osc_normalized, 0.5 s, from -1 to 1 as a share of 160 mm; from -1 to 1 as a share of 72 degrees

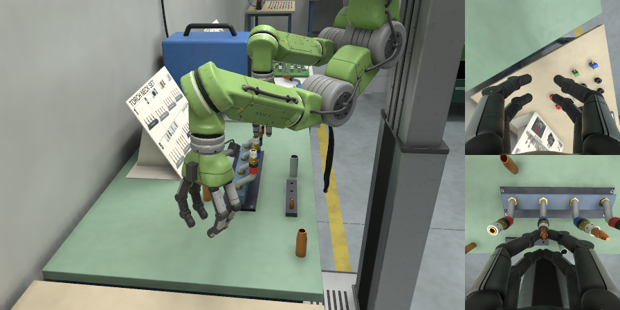R 296 23 186, 0 0 -100, 3 -100 0, 5, tips 18 -8 146, 18 13 146, -18 6 145, -18 -5 145. L 370 486 201, 4 7 -100, -86 50 0, 34, tips 18 25 147, 18 -25 146, -18 -25 146, -18 25 146. Base. Camera 230 1089 652, 13 -88 -45, -99 -13 -3

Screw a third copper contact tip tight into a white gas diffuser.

[0.016, 0.048, -0.006, -0.002, -0.004, -0.385, 0.99, 0.000, 0.000, 0.000, 0.000, 0.000, 0.000, 0.000, 0.000, 0.000, 0.000, 0.000, 0.000, 0.000, 0.000, 0.000, 0.000, 0.000, 0.000, 0.46, 0.000, 0.000, 0.000, 0.000, 0.000, 0.000, 0.000, 0.000, 0.000, 0.000, 0.000, 0.000, 0.000, 0.000, 0.000]
